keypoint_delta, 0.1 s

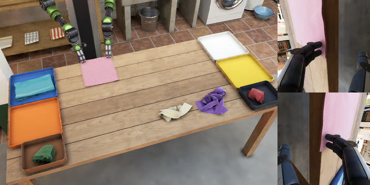R -459 1385 1591, 42 64 -65, 34 -77 -53, 88, tips 0 -93 135, 12 12 147, -12 12 147. L -254 1386 1654, 4 64 -77, -3 77 64, 88, tips 0 93 135, 12 -12 147, -12 -12 147. Base. Camera 1393, 0 74 67, 100 0 0

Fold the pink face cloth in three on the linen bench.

R497503508505493491499495500t500500500i500498499m500498499 L497504510501493491501497501t500500500i500503499m500502499 B500500500
